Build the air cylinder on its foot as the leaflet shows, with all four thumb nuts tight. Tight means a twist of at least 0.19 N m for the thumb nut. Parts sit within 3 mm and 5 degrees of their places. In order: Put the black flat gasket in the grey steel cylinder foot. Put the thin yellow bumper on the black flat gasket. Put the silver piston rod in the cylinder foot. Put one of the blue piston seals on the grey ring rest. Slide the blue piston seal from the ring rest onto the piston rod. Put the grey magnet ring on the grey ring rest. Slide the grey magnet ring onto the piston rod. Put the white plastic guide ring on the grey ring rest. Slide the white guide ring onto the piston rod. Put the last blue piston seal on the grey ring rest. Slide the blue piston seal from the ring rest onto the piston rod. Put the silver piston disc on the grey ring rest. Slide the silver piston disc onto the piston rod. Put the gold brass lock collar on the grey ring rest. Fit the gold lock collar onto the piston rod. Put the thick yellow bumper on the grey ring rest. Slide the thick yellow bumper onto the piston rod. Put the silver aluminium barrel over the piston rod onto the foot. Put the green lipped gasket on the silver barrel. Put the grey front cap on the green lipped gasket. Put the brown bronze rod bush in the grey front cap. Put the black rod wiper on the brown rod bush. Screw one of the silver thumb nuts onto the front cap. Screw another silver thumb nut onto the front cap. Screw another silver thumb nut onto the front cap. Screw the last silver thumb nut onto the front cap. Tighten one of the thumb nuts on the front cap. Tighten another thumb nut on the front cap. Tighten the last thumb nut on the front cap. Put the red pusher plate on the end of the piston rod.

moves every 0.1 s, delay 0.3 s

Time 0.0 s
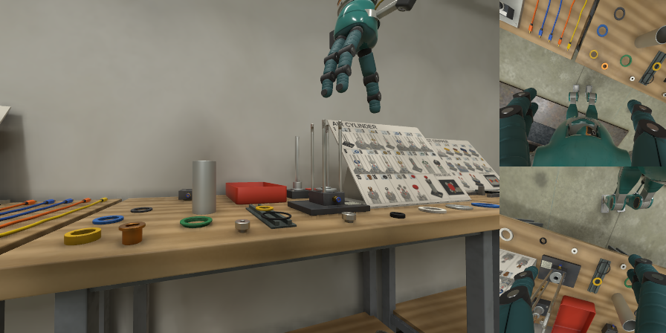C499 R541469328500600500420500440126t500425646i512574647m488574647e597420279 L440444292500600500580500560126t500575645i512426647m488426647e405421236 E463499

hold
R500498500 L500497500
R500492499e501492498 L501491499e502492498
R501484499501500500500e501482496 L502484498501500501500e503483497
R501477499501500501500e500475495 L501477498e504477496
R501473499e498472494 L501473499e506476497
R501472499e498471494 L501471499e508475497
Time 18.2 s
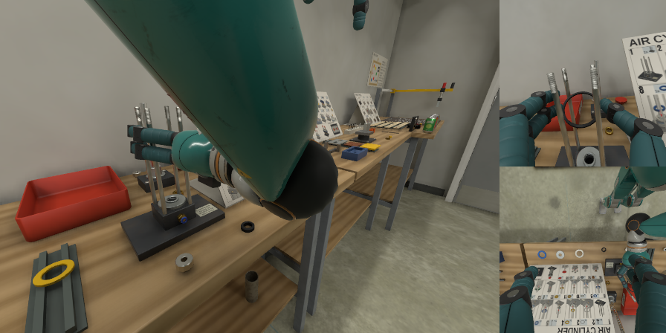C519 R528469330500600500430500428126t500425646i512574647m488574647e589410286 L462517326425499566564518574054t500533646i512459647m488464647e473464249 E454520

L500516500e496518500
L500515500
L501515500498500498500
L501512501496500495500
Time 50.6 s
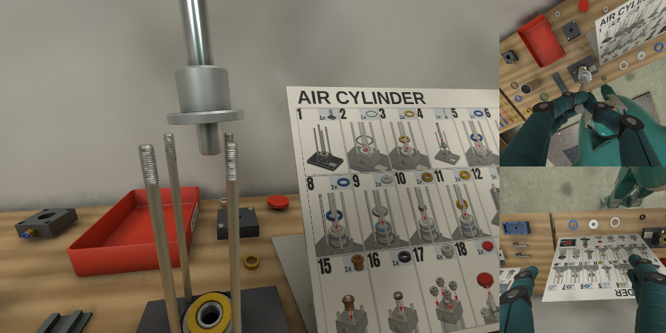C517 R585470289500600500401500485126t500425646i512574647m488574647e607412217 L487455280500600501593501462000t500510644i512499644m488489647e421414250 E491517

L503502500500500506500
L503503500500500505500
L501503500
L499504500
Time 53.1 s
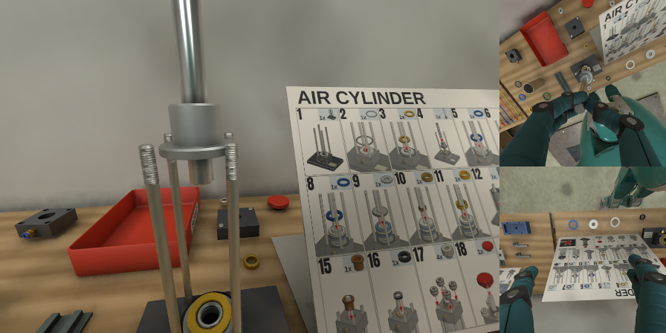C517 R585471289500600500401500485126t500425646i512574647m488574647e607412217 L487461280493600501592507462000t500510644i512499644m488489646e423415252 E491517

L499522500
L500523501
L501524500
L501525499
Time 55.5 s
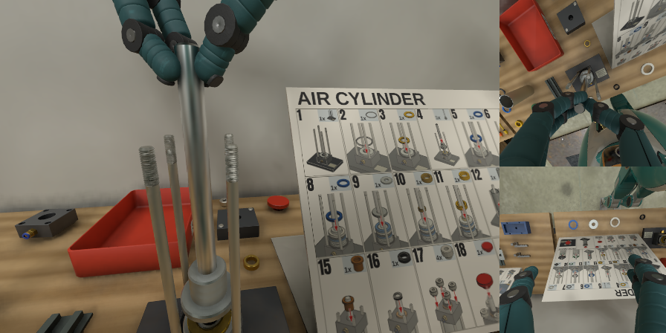C517 R585471289500600500401500485126t500425646i512574647m488574647e607412217 L487493280492600504592509462000t500510644i512499645m488489646e421425259 E491517

L500503500
L500503500
L500503499
L500504499
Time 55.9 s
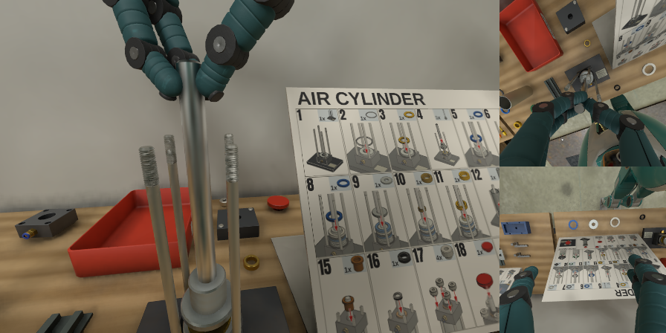C517 R585471289500600500401500485126t500425646i512574647m488574647e607412217 L487495280492600503592509462000t500510644i512499645m488489646e421426259 E491517

L500504500
L500503500
L500503500
L501503499
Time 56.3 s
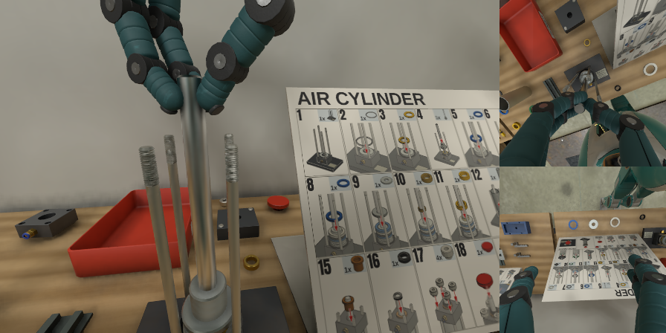C517 R585471289500600500401500485126t500425646i512574647m488574647e607412217 L487497280492600503592509462000t500510644i512499645m488489646e421427260 E491517

hold
hold
hold
R500497499501500500500 L500499500t500482491i500498501
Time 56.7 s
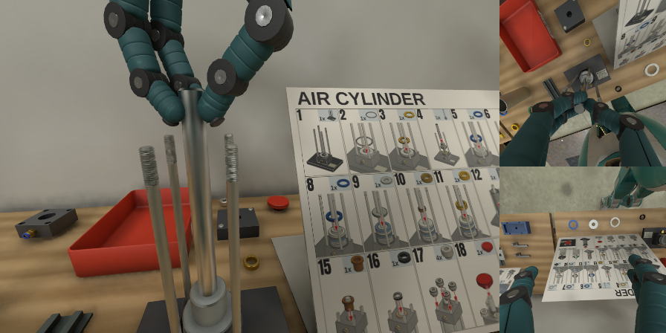C517 R585471289500600500401500485126t500425646i512574647m488574647e607412217 L488499280492600504592509462000t500510644i512499645m488489646e421428260 E491517

hold
R500498499
hold
R500497498 L500499500
hold
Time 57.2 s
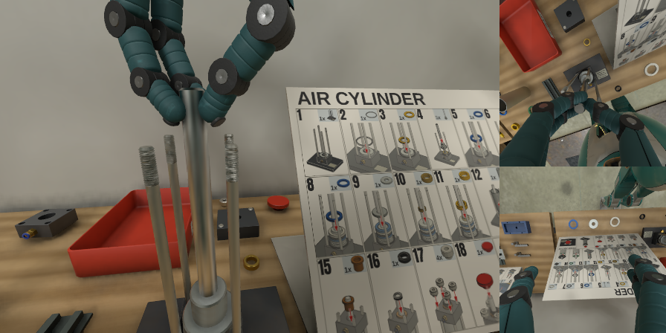C517 R585470288500600501401500485126t500425646i512574647m488574647e607412216 L488498280492600503592509462000t500510644i512499645m488489646e421428260 E491517

hold
hold
L500500500t500487494m500521489
Lt500496498i500499500m500506497
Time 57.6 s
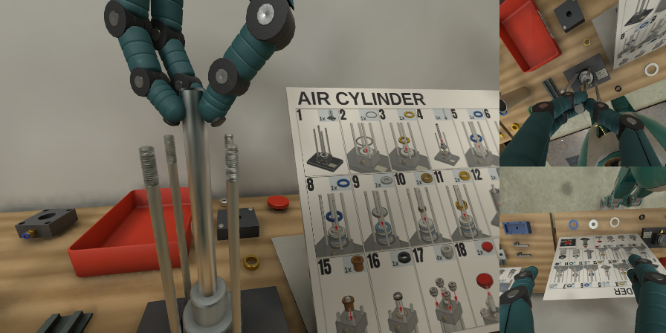C517 R585469288500600501401500485126t500425646i512574647m488574647e607412216 L488498280492600503592509462000t500510644i512499645m488489646e421428260 E491517

L499500500t500501500m500499500
Lt500502500i500497500m500498500
Lt500503500i500496501m500498500
Lt500504500i500493501m500497499
Lt500513500i500482501m500491499
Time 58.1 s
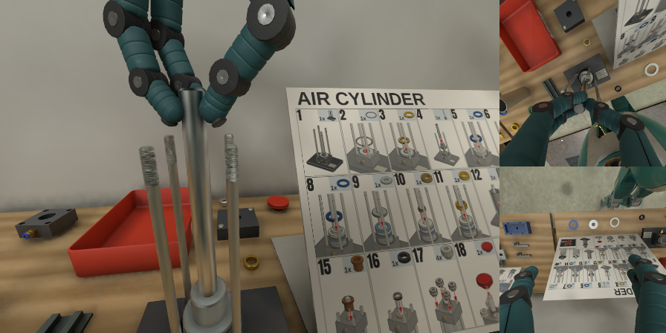C517 R585469288500600501401500485126t500425646i512574647m488574647e607412216 L487498280492600503592509462002t500512644i512499644m488487647e421428260 E491517

Lt500511501i500478501m500490499
Lt500506501i500481501m500494500
Li500493501
Li500500501
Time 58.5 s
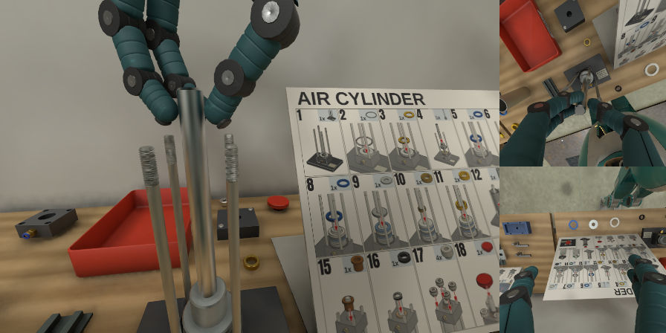C517 R585469288500600501401500485126t500425646i512574647m488574647e607412216 L487499280492600503592509462020t500521644i512487645m488480646e421428260 E491517

hold
hold
L500495500
L500491500
L500488500
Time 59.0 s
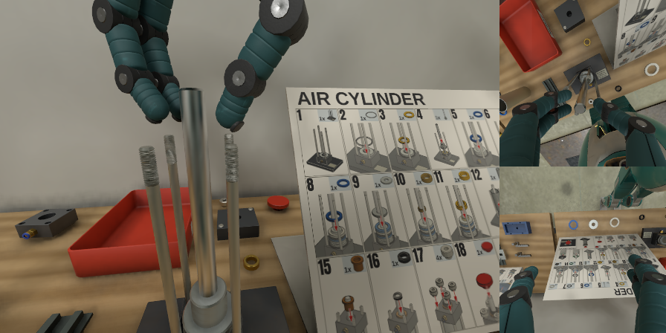C517 R585469288500600501401500485126t500425646i512574647m488574647e607412216 L487499280492600503592509462030t500524645i512477647m488476646e421428260 E491517

L499486499
L498485499
L496486500500501500500
L490488502500502500500
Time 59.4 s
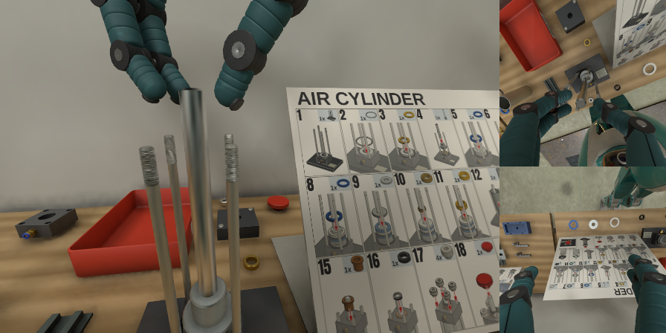C517 R585469288500600501401500485126t500425646i512574647m488574647e607412216 L487494280492600503592509462030t500524645i512477647m488476646e420426259 E491517

L484490504500502500500
L478494505500503500500
L475499506500504501500
L474503507500504501500
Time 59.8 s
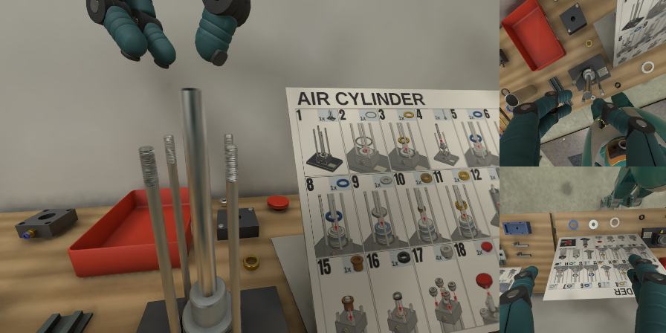C517 R585469288500600501401500485126t500425646i512574647m488574647e607412216 L483488281492600504591509460030t500524645i512477647m488476646e416425257 E491517

L474506507500505500500e479505492
L472510507500505500500
R500500500501500500500 L470513508500505500500
L469517509500506500500
